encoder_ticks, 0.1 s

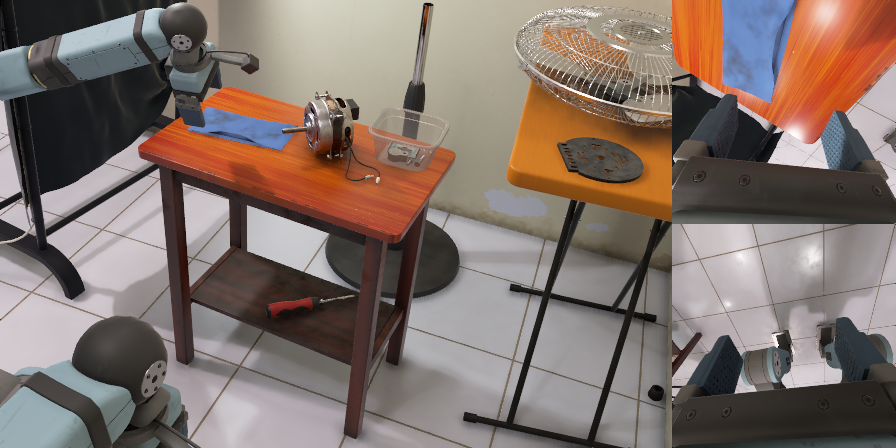R joints 72 12 -83 98 -107 95 -97, 510 38 670, 0 0 -100, 0 -100 0, 94. L joints -46 39 64 122 42 -106 -15, 177 745 687, -5 36 -93, 14 -92 -36, 85. Torso joints 23. Camera 804 -301 1312, -26 76 -59, 93 36 7
2865,2188,1107,3158,828,3134,948,94,1524,2488,2781,3441,2525,836,1883,85,23

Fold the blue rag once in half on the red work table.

2865,2188,1107,3158,828,3134,948,94,1507,2478,2842,3445,2608,783,1908,94,23
